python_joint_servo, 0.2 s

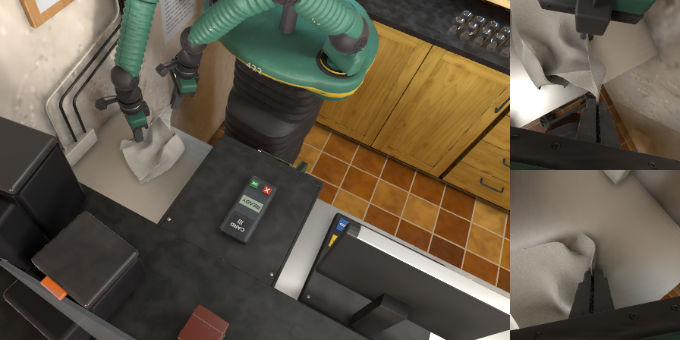R joints 4 52 2 100 -3 28 26, 506 -220 922, 0 0 -100, -45 -89 0, 2. L joints -25 45 31 108 -51 26 57, 376 -175 997, 15 -19 -97, -56 -82 8, 2. Torso joints 780. Base. Camera 997 412 1966, -50 -22 -84, -55 83 11
right.servo_j([0.070, 0.911, 0.028, 1.745, -0.045, 0.483, 0.456])
right.gripper.move(0.002)
left.servo_j([-0.434, 0.780, 0.541, 1.883, -0.889, 0.447, 0.996])
left.gripper.move(0.002)
torso.move(0.780)
base.move(0.000, 0.000, 0.000)

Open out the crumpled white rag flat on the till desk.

right.servo_j([0.055, 0.862, 0.022, 1.748, -0.028, 0.530, 0.488])
right.gripper.move(0.001)
left.servo_j([-0.372, 0.763, 0.584, 1.895, -0.863, 0.485, 0.915])
left.gripper.move(0.000)
